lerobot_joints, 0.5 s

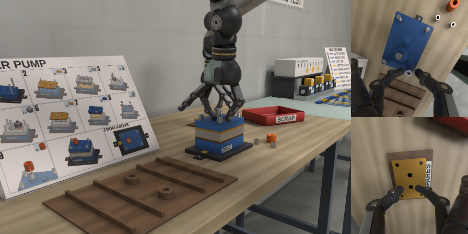R joints 83 19 -124 53 -56 15 -49, 644 -237 69, 0 1 -100, -100 1 0, 24, tips 0 -22 145, 23 103 129, 0 20 147, -23 102 129. L joints 98 14 -132 115 -44 -15 -159, 415 51 116, 10 -10 -99, -95 -30 -6, 22, tips 0 20 145, 23 -102 129, 0 -19 146, -23 -103 129. Torso joints 926. Base. Camera -32 737 287, 65 -73 -21, -75 -66 -1
{"right_j1.pos": 82.9, "right_j2.pos": 18.6, "right_j3.pos": -123.9, "right_j4.pos": 52.7, "right_j5.pos": -55.8, "right_j6.pos": 15.4, "right_j7.pos": -48.5, "right_grip.pos": 19, "right_thumb_x.pos": 0.0, "right_thumb_y.pos": -22.1, "right_thumb_z.pos": 145.3, "right_index_x.pos": 23.0, "right_index_y.pos": 103.0, "right_index_z.pos": 128.6, "right_middle_x.pos": 0.0, "right_middle_y.pos": 20.0, "right_middle_z.pos": 146.5, "right_ring_x.pos": -23.0, "right_ring_y.pos": 102.3, "right_ring_z.pos": 129.3, "left_j1.pos": 98.1, "left_j2.pos": 13.9, "left_j3.pos": -132.3, "left_j4.pos": 114.9, "left_j5.pos": -44.0, "left_j6.pos": -14.8, "left_j7.pos": -158.8, "left_grip.pos": 17, "left_thumb_x.pos": 0.0, "left_thumb_y.pos": 20.3, "left_thumb_z.pos": 144.9, "left_index_x.pos": 23.0, "left_index_y.pos": -102.4, "left_index_z.pos": 129.1, "left_middle_x.pos": 0.0, "left_middle_y.pos": -19.0, "left_middle_z.pos": 146.2, "left_ring_x.pos": -23.0, "left_ring_y.pos": -102.8, "left_ring_z.pos": 128.8, "t1.pos": 926.4, "forward.pos": 0.0, "left.pos": 0.0, "turn_left.pos": 0.0}

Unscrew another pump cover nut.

{"right_j1.pos": 83.0, "right_j2.pos": 18.7, "right_j3.pos": -123.9, "right_j4.pos": 52.9, "right_j5.pos": -55.8, "right_j6.pos": 15.2, "right_j7.pos": -48.5, "right_grip.pos": 19, "right_thumb_x.pos": 0.0, "right_thumb_y.pos": -23.0, "right_thumb_z.pos": 145.5, "right_index_x.pos": 23.0, "right_index_y.pos": 102.9, "right_index_z.pos": 128.7, "right_middle_x.pos": 0.0, "right_middle_y.pos": 20.4, "right_middle_z.pos": 146.4, "right_ring_x.pos": -23.0, "right_ring_y.pos": 102.3, "right_ring_z.pos": 129.4, "left_j1.pos": 98.1, "left_j2.pos": 13.9, "left_j3.pos": -132.3, "left_j4.pos": 115.0, "left_j5.pos": -44.1, "left_j6.pos": -14.8, "left_j7.pos": -158.6, "left_grip.pos": 0, "left_thumb_x.pos": 0.0, "left_thumb_y.pos": 9.9, "left_thumb_z.pos": 144.3, "left_index_x.pos": 23.0, "left_index_y.pos": -103.5, "left_index_z.pos": 128.1, "left_middle_x.pos": 0.0, "left_middle_y.pos": -4.5, "left_middle_z.pos": 141.1, "left_ring_x.pos": -23.0, "left_ring_y.pos": -103.8, "left_ring_z.pos": 127.8, "t1.pos": 926.5, "forward.pos": 0.0, "left.pos": 0.0, "turn_left.pos": 0.0}
